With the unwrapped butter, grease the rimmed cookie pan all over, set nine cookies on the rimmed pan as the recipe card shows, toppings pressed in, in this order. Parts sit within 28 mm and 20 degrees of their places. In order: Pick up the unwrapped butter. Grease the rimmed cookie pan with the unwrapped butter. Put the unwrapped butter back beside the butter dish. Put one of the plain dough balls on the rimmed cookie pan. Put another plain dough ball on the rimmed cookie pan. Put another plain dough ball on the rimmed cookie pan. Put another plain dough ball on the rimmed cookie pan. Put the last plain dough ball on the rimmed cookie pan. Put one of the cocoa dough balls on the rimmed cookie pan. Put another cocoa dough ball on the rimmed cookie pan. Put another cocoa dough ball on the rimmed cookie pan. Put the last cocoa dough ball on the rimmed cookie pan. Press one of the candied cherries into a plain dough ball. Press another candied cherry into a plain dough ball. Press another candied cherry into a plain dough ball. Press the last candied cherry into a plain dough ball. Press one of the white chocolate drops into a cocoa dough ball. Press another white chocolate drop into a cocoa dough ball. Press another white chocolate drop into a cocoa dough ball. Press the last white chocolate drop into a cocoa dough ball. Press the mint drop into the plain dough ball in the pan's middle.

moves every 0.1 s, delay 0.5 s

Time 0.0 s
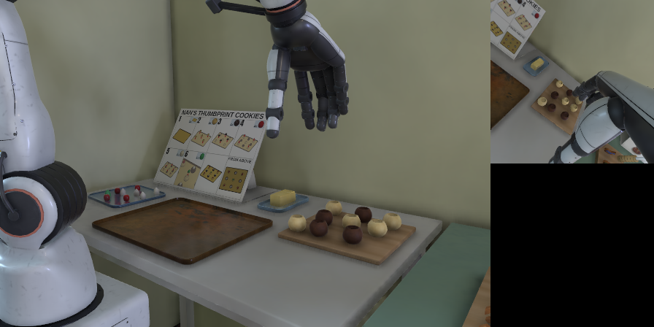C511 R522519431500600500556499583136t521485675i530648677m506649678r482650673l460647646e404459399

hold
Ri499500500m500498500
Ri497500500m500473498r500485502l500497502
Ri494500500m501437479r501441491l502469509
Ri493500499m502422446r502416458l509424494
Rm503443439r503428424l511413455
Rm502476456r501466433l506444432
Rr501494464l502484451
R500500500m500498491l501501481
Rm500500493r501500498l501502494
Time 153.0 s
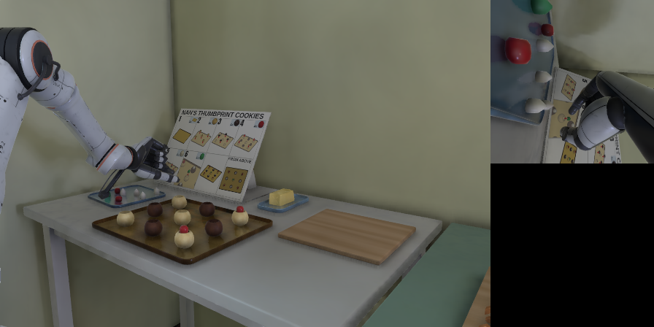C511 R437571561573548550458474587016t521540677i521593678m509562605r486557593l470555584e404491412

R494483493497501506500
R495487493496501510500
R495490494494501513500
R495490494494501513500
R494492494496500511500
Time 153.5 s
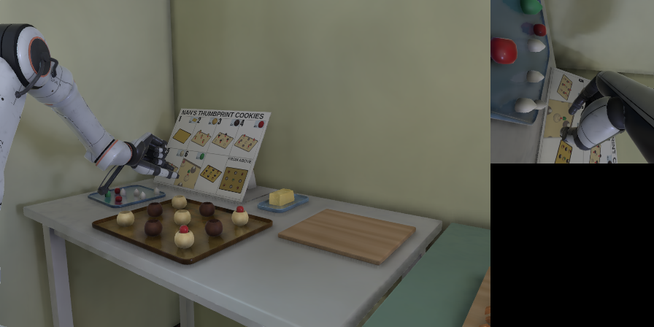C511 R436567561573547550458474587016t521540677i521593678m509562605r486557593l470555584e404489410

R495494494497500510500
R496495494496501510500
R496495494496501509500
R495496494497501508500
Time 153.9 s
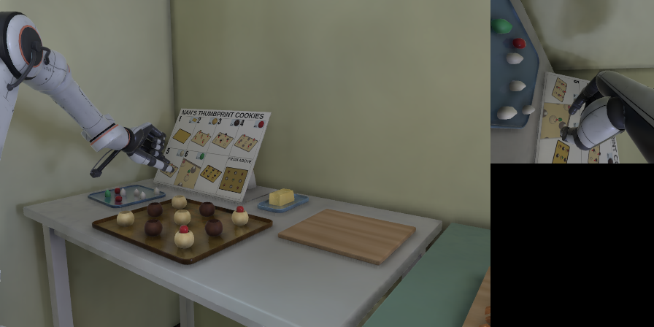C511 R433562558566560545462474589016t521540677i521593678m509562605r486557593l470555584e404486405

R496496494497501508500
R496496494497500508500
R495496493497500508500
R493497492497500509500
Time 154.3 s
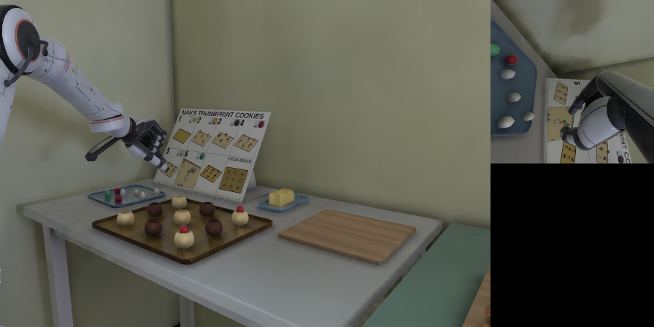C511 R430560556556572541467474591016t521540677i521593678m509562605r486557593l470555584e405485402

R492498492496501510500
R492498492495501512500
R490497491494501514500
R489497490494501516500
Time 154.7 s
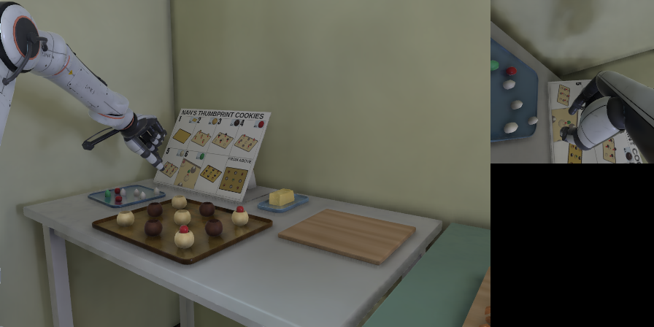C511 R428559554548580537470475592016t521540677i521593678m509562605r486557593l470555584e405484401

R489497490493500517500
R489498490493500518500
R489498490493501518500
R488499488493501517500
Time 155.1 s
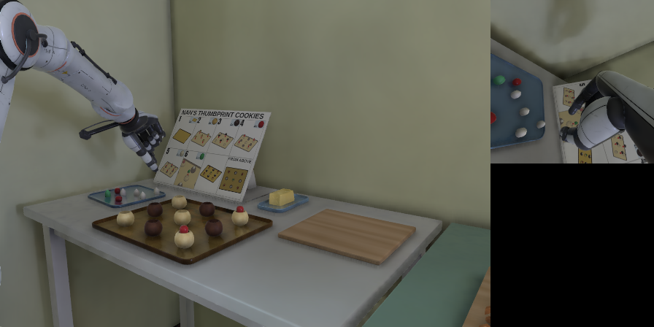C511 R424559551536588531475477594016t521540677i521593678m509562605r486557593l470555584e406483400

R489500487493501517500
R490502487493501517500
R491503489493501517500
R491505491492501518500
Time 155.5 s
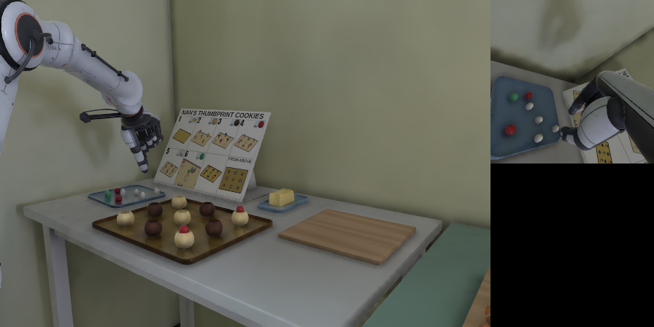C511 R418559546513597522481481596016t521540677i521593678m509562605r486557593l470555584e408483400

R493505492492501518500
R494506492493501517500
R495507493493501517500
R495509493494501515500
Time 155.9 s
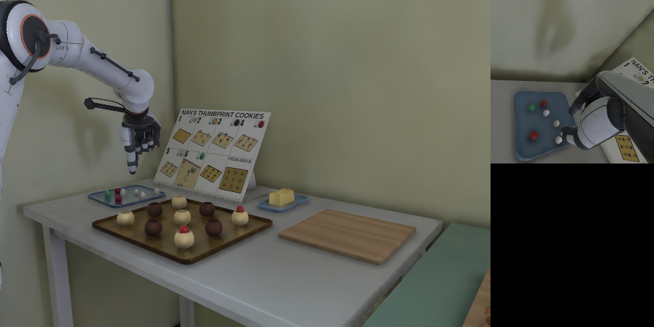C511 R412560541489599512486486598016t521540677i521593678m509562605r486557593l470555584e410484400

R494513493496501510500
R494516492498500505500
R496517494
R499515496
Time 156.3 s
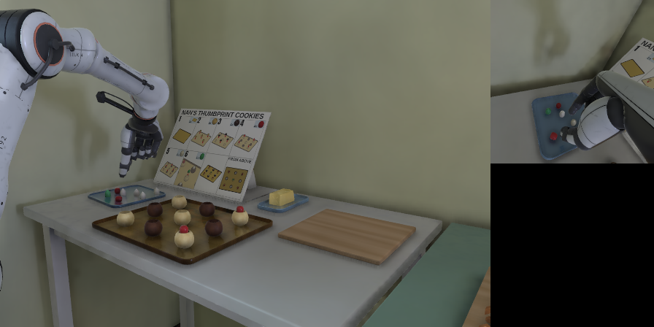C511 R407562537464593502490494599016t521540677i521593678m509562605r486557593l470555584e414486404

R500508498
hold
hold
R500505499
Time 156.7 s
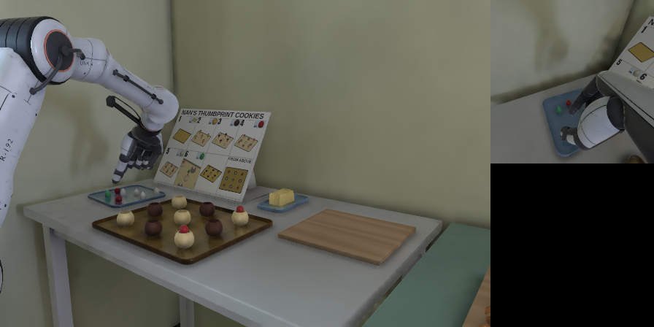C511 R403567535450587497491499600016t521540677i521593678m509562605r486557593l470555584e416488407

R499513500
R499517500
R500515499
R501513499
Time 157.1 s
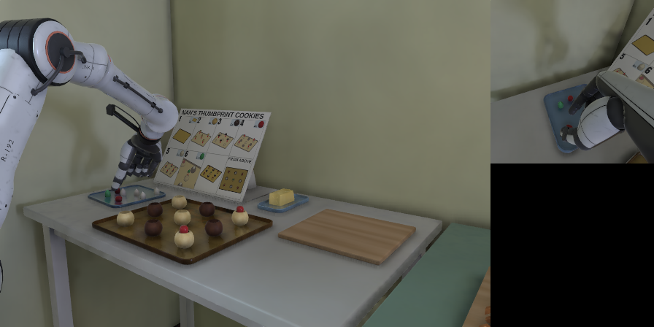C511 R403572534450587496491499600016t521540677i521593678m509562605r486557593l470555584e416489407

R501511499t500505500i500496500
R501507499t500507500i500494500
R501503499i501494500
Rt500506500i501493500
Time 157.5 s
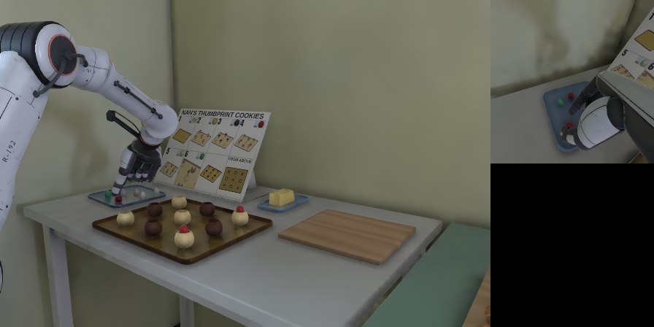C511 R403576534450587496491499600016t521540677i521593678m509562605r486557593l470555584e416490409

R500500499t500506500i501494500
Rt499507499i500494500
Rt499504499i500498499
Rt500505498i501494498m500500499
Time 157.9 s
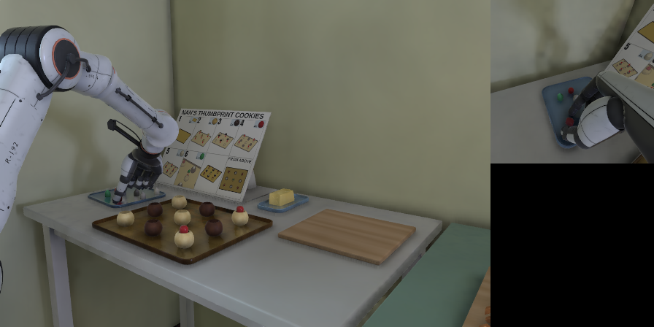C511 R403582534450587496491499600010t521544677i521590678m509562605r486557593l470555584e417491410

Rt500509497i502490497m500500496r499500496l500501497
Rt500513496i502487496l501500496
Rm500500495r500500496l501501496
R500499499m500500495r500500496l501501496
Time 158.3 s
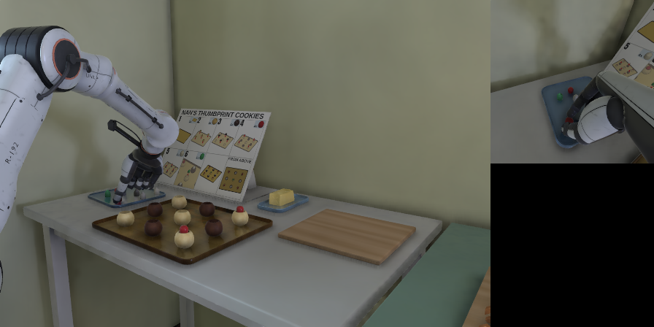C511 R403582534450587496491499600002t522549678i522584679m509562605r486557593l470555584e417491410

R499494498500500498500r500501496
R499489498500500494500m500500496r500501496l500501497
R497487498501500488500t501512497i502490497m500500496r500501496l500501497
R496490499502500483500i502489496m500500496r500501496l500501497
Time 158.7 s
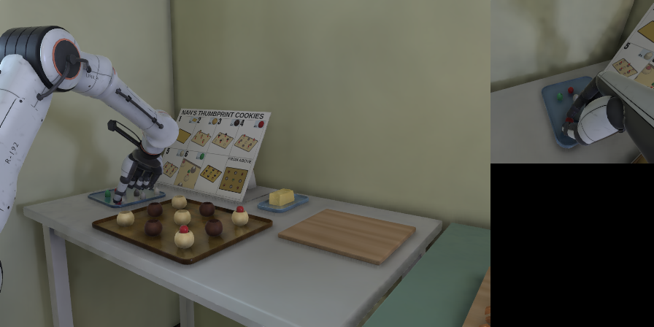C511 R403582534450587496491499600001t522550677i523582678m509562602r486557590l470556582e417491410

R495492499502500481500m500500496r500501496l500501497
R495493498502500481500t501512496m500500496l500501497
R494494498502500480500m500501496r499501497
R494495498501500480500
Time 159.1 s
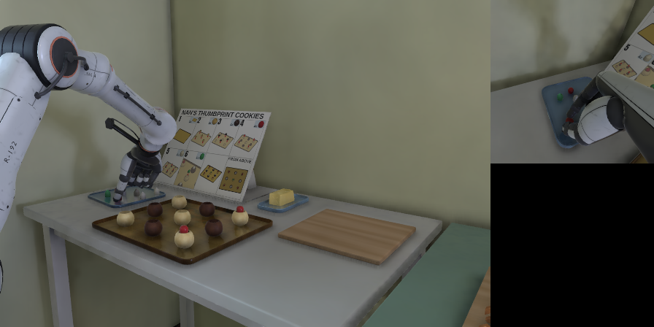C511 R403580534454589496491500600001t521550677i523582678m509562597r486558586l470557578e416490409

R494497499501500480500m500501498r499502499
R494498499502499480500
R494499498502499481500
R495499498501500481500
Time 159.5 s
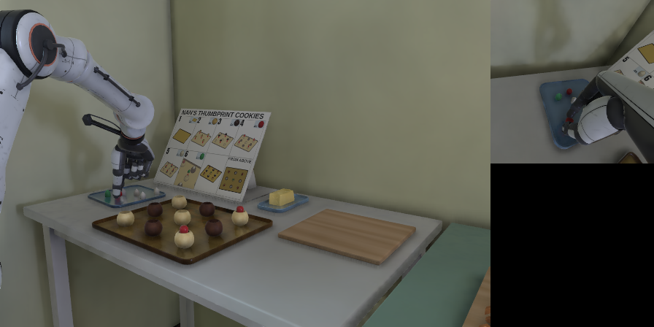C511 R402577534478598499492499600001t521550677i523582678m509563592r486559581l469559574e409486404

R495500498501500480500
R495501499502500480500
R495502499502500480500t502512497r500501499
R495502499501500480500
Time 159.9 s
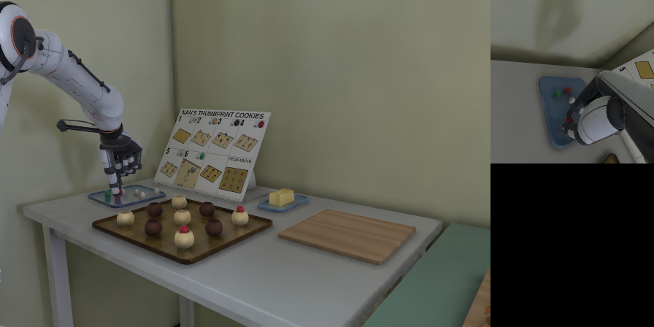C511 R401576534507600501491499600001t521550677i523582678m509564589r485560580l469559573e403484401

R495503498501500480500
R496503499501500480500
R496504499502500480500
R497506499502500480500
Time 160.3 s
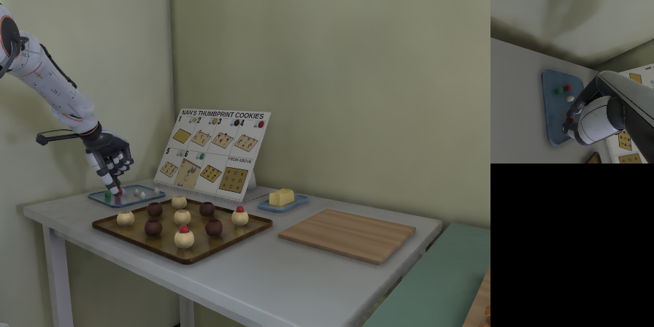C511 R401576534534594504491499600001t521551677i523582678m509564589r485560580l469559573e398484400

R497507498501500480500
R497508499501500481500
R497510499501500486500
R498512499501500492500
